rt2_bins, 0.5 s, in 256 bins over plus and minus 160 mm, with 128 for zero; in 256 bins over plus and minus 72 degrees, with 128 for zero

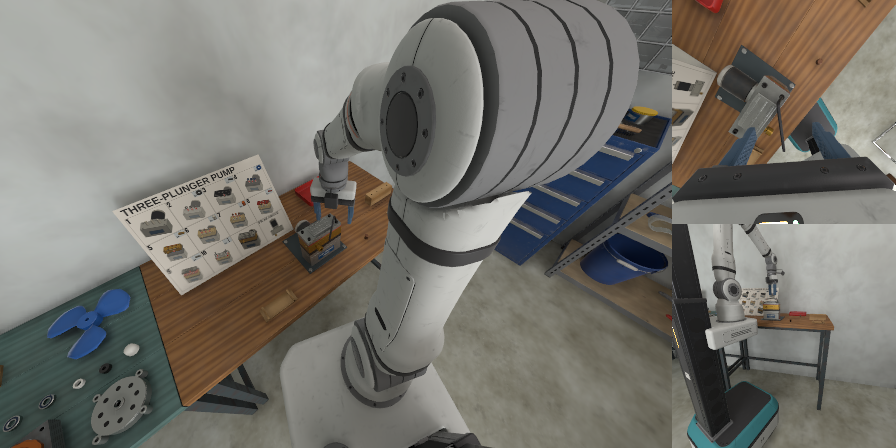R 414 -25 1008, 0 -1 -100, -49 -87 1, 80. Base. Head -20 49. Camera -3 123 1484, 62 -23 -75, -34 -94 0

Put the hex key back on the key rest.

0 136 138 120 84 149 122 192 128 128 128 128 128
